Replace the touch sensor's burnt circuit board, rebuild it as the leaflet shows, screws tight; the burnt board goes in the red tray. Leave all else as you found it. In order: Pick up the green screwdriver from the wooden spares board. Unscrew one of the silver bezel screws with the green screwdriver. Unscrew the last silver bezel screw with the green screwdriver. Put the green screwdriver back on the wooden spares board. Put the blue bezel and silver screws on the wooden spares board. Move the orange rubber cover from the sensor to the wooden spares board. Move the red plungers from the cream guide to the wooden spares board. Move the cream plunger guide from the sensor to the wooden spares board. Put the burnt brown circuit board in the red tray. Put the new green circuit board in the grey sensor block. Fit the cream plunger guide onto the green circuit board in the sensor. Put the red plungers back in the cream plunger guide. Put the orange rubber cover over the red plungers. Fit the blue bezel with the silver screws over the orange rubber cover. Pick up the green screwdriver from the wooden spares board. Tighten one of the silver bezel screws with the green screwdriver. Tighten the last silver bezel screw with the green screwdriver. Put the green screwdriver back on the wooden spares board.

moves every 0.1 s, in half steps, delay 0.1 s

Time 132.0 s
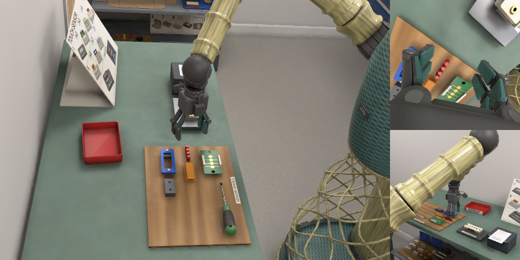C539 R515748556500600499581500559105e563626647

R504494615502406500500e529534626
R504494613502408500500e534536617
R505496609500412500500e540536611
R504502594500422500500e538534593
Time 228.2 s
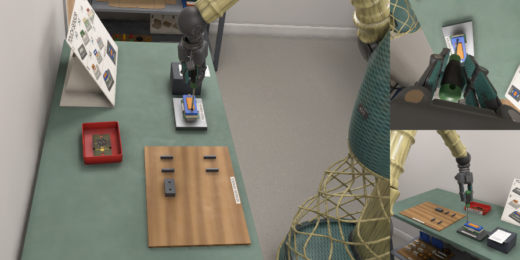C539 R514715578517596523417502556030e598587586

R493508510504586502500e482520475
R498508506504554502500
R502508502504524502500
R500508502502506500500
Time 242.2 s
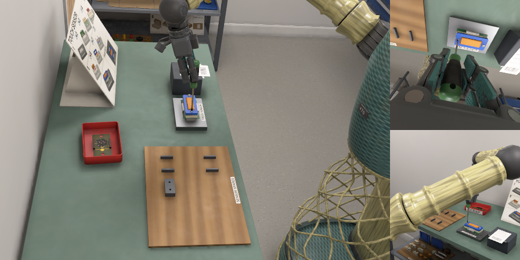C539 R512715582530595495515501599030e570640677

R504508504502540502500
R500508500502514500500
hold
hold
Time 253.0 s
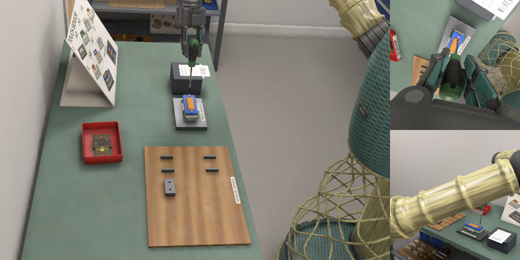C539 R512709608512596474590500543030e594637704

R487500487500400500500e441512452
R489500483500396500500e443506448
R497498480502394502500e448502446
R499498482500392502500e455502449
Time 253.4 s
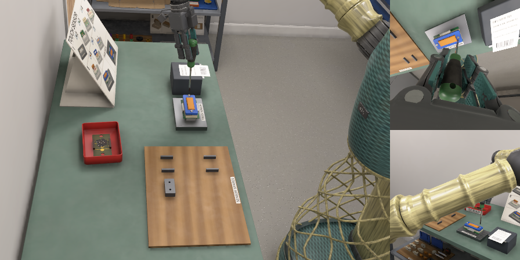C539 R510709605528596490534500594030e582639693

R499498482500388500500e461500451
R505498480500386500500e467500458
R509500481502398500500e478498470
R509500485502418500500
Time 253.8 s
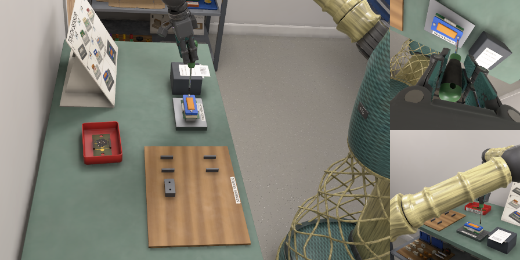C539 R510709601526596514453500588030e575639684

R506496494500450500500
R504498496500480500500
hold
hold
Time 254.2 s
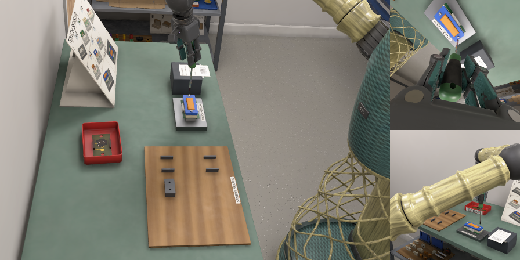C539 R511709600522596520434499575030e574638682

R500512500
R500526500
R500528500
R500520504498504500500
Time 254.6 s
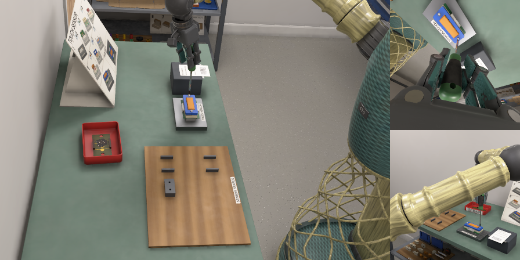C539 R511713600522596520434499575030e574639682

R498512506498530500500e501512510
R493508508500560500500e505510512
R493510512500588500500e512510523
R497510518500608502500e525506538
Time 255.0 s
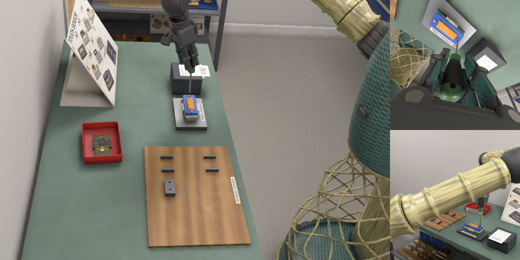C539 R510714602528595509470500595030e575641685

R501510520500614502500e537504549
R505510516502614502500e542502553
R505510516502612500500e548498553
R505510514502608498500e552496554
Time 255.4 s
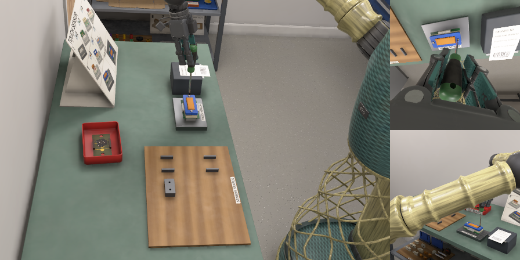C539 R510714606526596487543500590030e581642693

R511510511502604500500e555496552
R513510509502602500500
R516510507500598500500
R514510503500592498500
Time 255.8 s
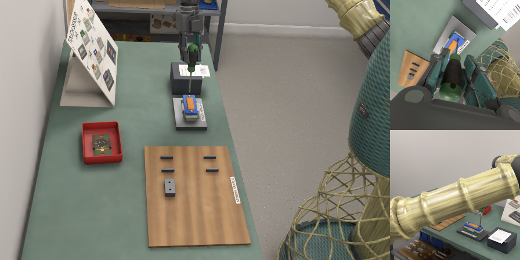C539 R513714609506596471597501524030e596639707

R514510497502588498500e539478517
R514510495502584498500
R514510495500582498500
R510510495498582496500
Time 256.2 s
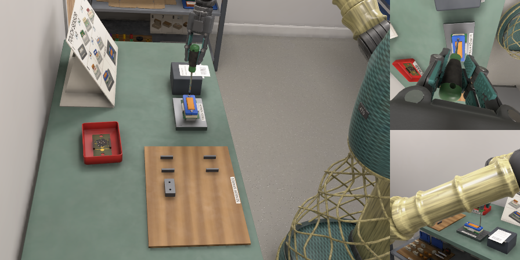C539 R516714608489596473595502468030e603634709

R511510493498582496500e514444473
R511510491498582496500e507436460
R509510489498580496500e500426442
R505510486498580494500e493422427
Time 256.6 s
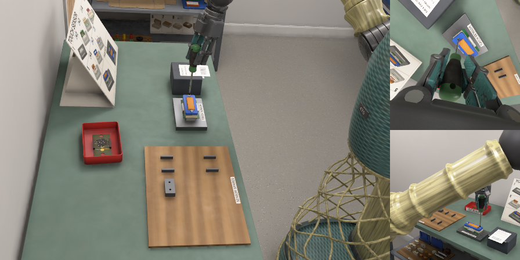C539 R518714607473595485553501415030e608617701

R505510486498582494500e488422415
R505510484498582496500e484424407
R503508482498586496500e479430394
R499508482498592496500e476436384
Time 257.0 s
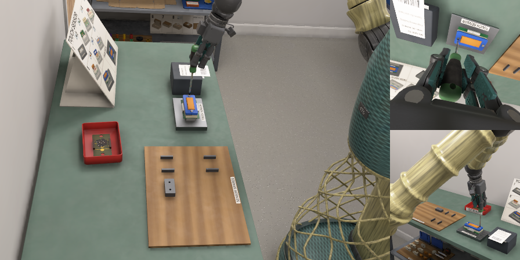C539 R519714605469595501501501400030e607603686

R495508484496598496500e474446380
R493508483496604498500e470456378
R491508485496610500500e468470380
R485508487498616500500e466484387
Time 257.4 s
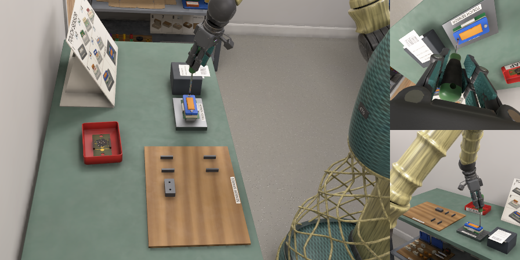C539 R517714601481595523424501435030e601588652

R483508491498618502500e465496401
R482508497498618504500e466502413
R482508501500618504500e469506430
R482508505502618504500e470512442
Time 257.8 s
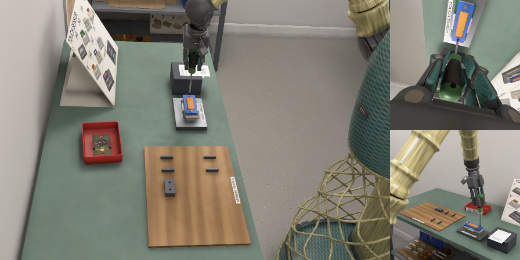C539 R513714600507596528402502518030e593588633

R485508509502610504500e480508440
R491508511502592504500e494496417
R493508508504566504500e500490410
R496508500506532502500e500494438
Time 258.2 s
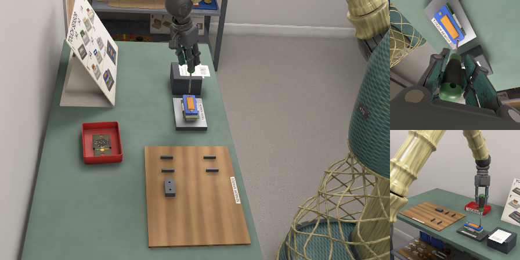C539 R511714601523596517436502577030e591589620

Re502498470
hold
R502506504500500504500
R502506504
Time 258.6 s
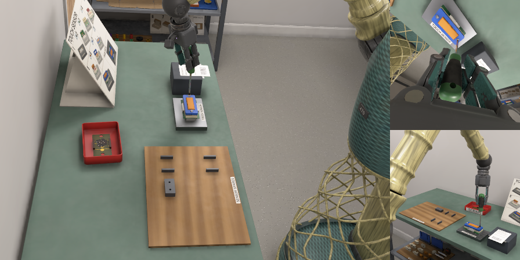C539 R511714601524596517439501579030e591589617

hold
R500502502502498502500
R500488502502494502500e514488471
R502474498502480502500e523480461
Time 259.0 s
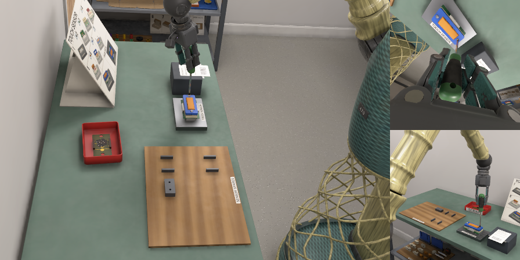C539 R511714602523596517437501578030e592588615

R507468490504456502500e529476480
R513476485502430500500e528480524
R517488493500406500500e529480548
R518496501498390500500e534478558
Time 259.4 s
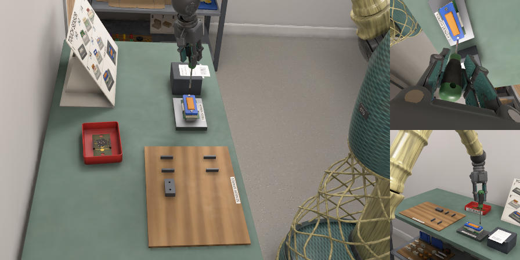C539 R513709600511596527407500537030e598583618

R520498499500386500500e537482571
R520498499500384500500e536488585
R518500505500384500500e533496603
R515500511500386500500e530508622
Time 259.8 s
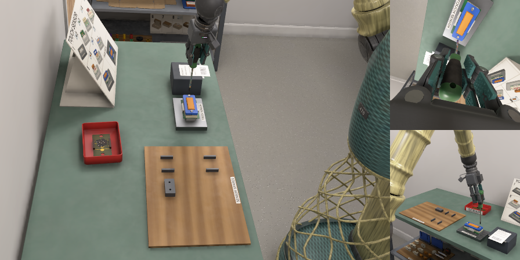C539 R517709600486595526413500451030e606580636

R513500515498390500500e527524636
R511500515500392500500e522540646
R505500514500398500500e516556645
R499502514500406498500e508570639
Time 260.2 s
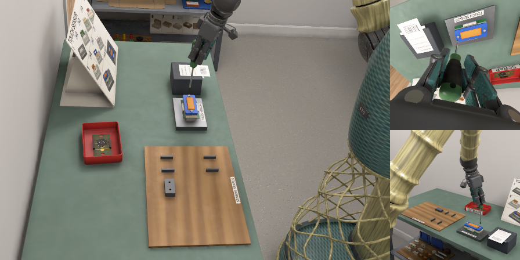C539 R519709604471595507476500403030e611588667

R497502512500412498500e505582633
R499502512500414500500e502588620
R497500514500418500500e501590606
R493500514498418500500e496592592
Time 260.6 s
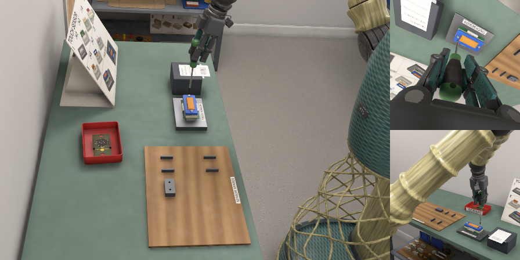C539 R518709607473596489541500409030e611607693

R491502509500418500500e489590575
R489500507500418500500e484582557
R490500505500422500500e482562535
R490500501500426500500e481544519
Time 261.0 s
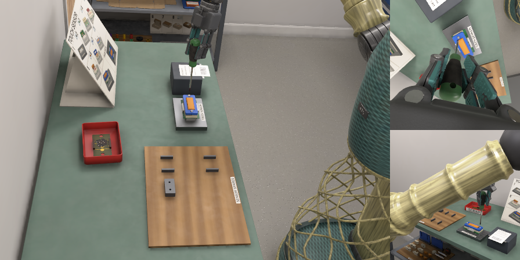C539 R516709609485596475586500449030e607624706

R492498499500426502500e475538508
R488498497500422500500e466540502
R486500497500414500500
R484502499498410500500
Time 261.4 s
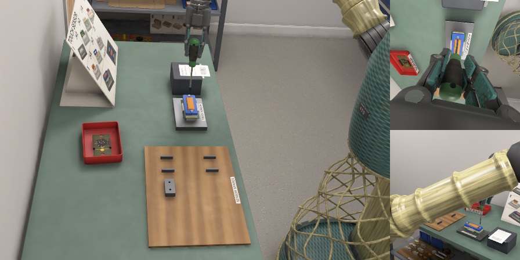C539 R513709609502596471600500507030e600632706

R484500495498408500500
R487498489500404500500
R491498483502400502500e443514454
R493500483500396502500e445512452
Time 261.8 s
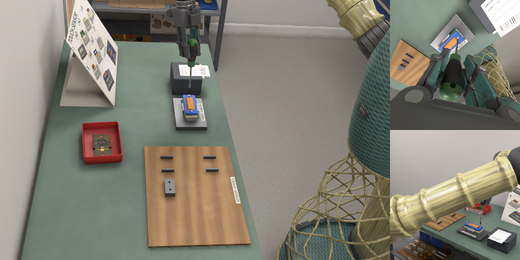C539 R511709607521596480569500572030e588636698

R493500483500392500500e447508448
R495498482500388500500e450504446
R499500480500384500500e457504451
R505498480500384500500e469498458
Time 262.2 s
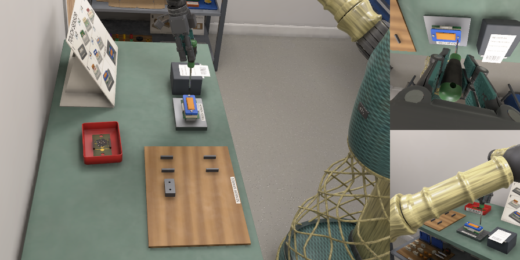C539 R509709603529596502491500600030e578638687

R509500483500398500500e480498471
R511498487500418502500e487498481
R505500492500450500500e495500492
R502498498500480500500
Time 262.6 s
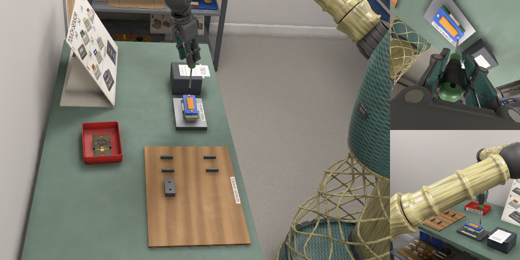C539 R511709601522596519435500576030e575637682

hold
R502498500
hold
hold
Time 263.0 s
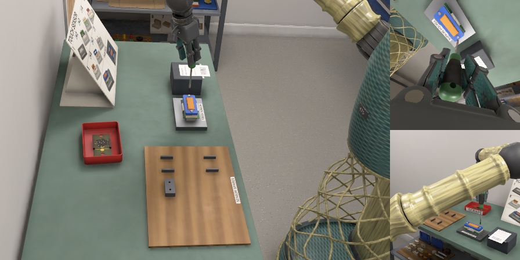C539 R511709601522596519434500575030e575637682

R500514498
R502528498
R502528498
R498520498500506500500
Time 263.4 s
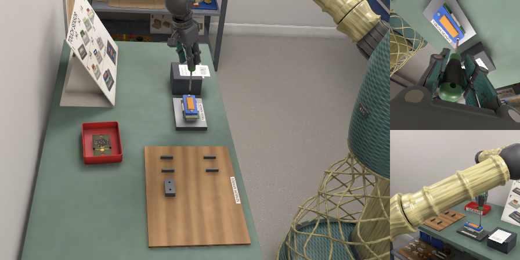C539 R511713601522596519434500575030e574638682

R496512502500530500500
R496510506500560502500e505508514
R495510512500588502500e514512529
R495510520498606502500e525508540
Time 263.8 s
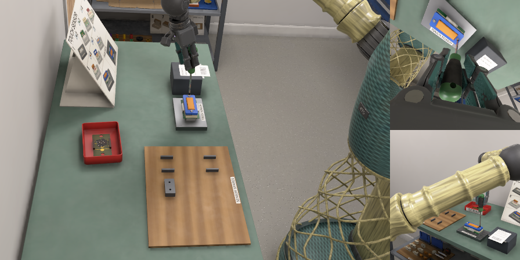C539 R510714602528596510470499595030e575639684

R498510522498614502500e537506551
R503510516502614502500e544502553
R507510517502610500500e548498553
R509510515502608500500e552496554
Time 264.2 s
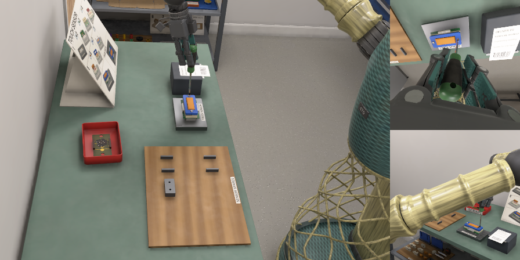C539 R510714606525596484552500586030e584640695

R513510511502606500500
R515510509502602500500
R514512507500598498500
R512512505500592496500e544482525
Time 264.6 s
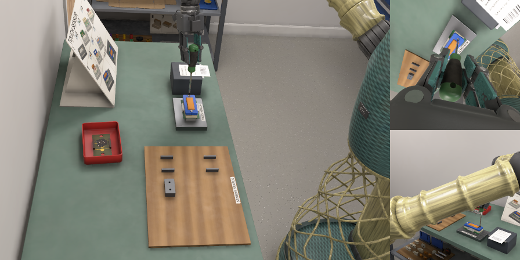C539 R513714609506596471597502525030e597636706

R512510499502588496500e539476517
R516510495502586498500
R516512495500584498500
R513510493500582496500
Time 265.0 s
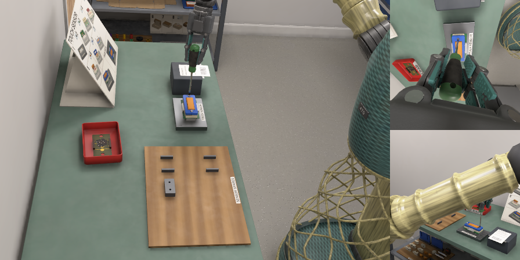C539 R516714608486595473592502461030e605628707

R509510491500580494500e511434461
R509510489500580494500e506426448
R511510491498582496500e505416430
R509510489498584496500e500412412
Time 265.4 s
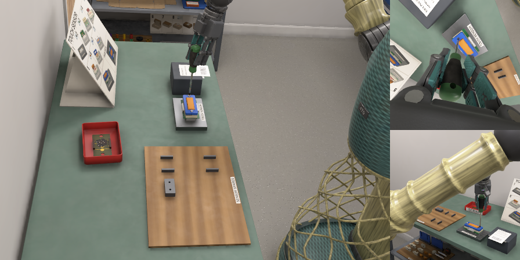C539 R518714607473595485552501415030e609611696

R505510486498584494500e491412395
R503510482500584494500e486416381
R501510480500588494500e483424371
R499510482498592496500e481436368
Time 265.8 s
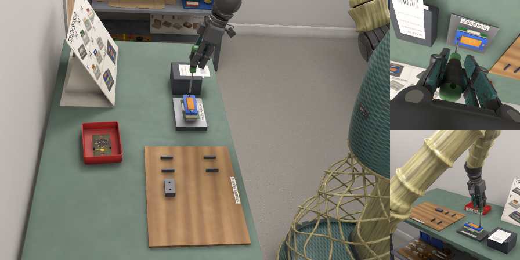C539 R519714604469595504491501400030e608591670

R495508484496600496500e477450366
R493508483496610498500e471464364
R491508487496616500500e469478368
R485508491496618500500e466494381
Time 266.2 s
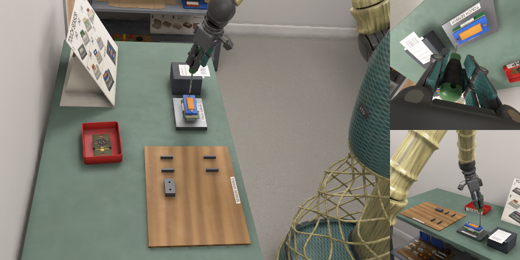C539 R517714601482595524422501438030e603582640

R484508493498618502500e463508397
R482508497500618502500e464514413
R484508503500618504500e463518427
R484508505502618504500e466520442
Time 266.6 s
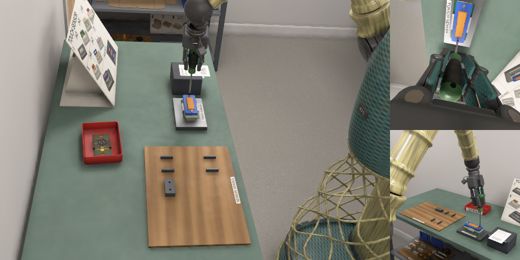C539 R513715600508596528403502523030e596585622

R485508507504606502500e472518448
R489508507504588502500e485510427
R494508506504560502500e497504424
R502508502504526504500e501502450
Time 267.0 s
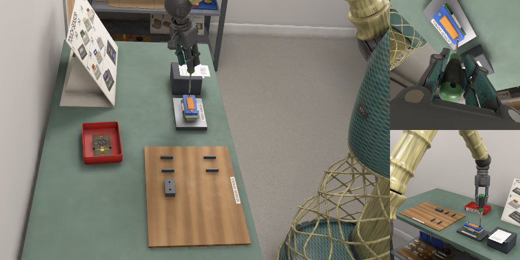C539 R511715601524596517437502578030e592588610

hold
hold
hold
R500492504500494500500e507494480
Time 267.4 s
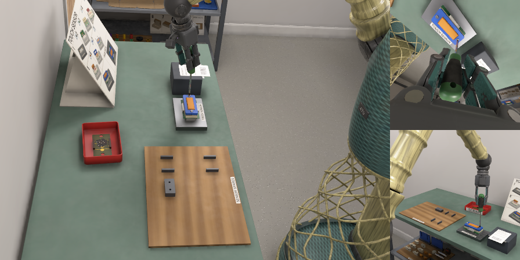C539 R511715601523596517439501579030e592587608

R500478500502486500500e521486463
R507470492504464502500e528480474
R511474489502438500500e531476516
R515484491500412500500e533474544
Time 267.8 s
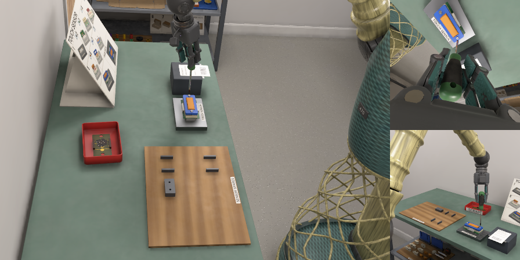C539 R512710600519596523424499565030e596585604

R516496495500394500500e536474555
R520498495500386500500e540474565
R520498497500386500500e541476579
R520498507498384500500e537484599
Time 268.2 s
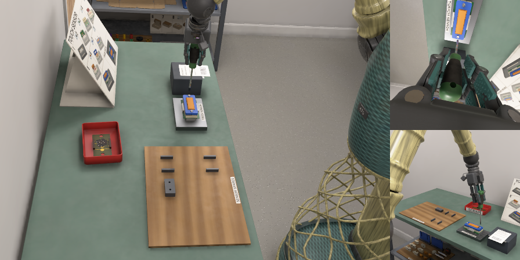C539 R515709599497595530401500490030e604579615

R515500513498386498500e534494619
R513500511500390500500e527508634
R509500511500394500500e520524646
R507500513500400500500e514540649
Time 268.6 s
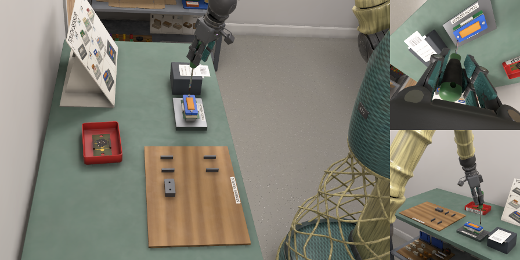C539 R518709602476595517443500418030e611578640

R505502514500408500500e510556651
R501502516498412500500
R497500516498412498500
R497500514500414500500e497594628
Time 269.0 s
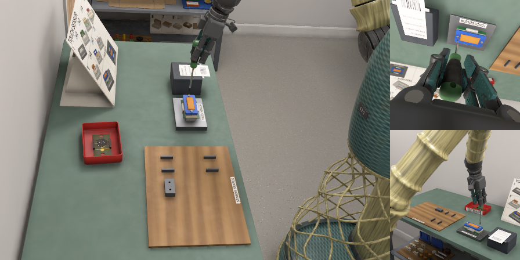C539 R519709606472596494519500402030e612595680

R493502510500416500500e492598614
R493502510500418500500e487600595
R489500509500418500500e485594577
R489500507500420500500e480582557
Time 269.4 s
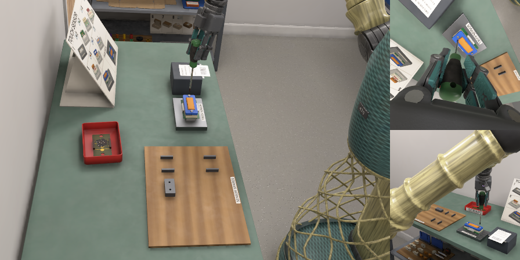C539 R517709608480596479573500432030e609616701

R490500503500424500500e480558533
R492500501500428502500e477542514
R492498499500424502500
R486498497500416500500
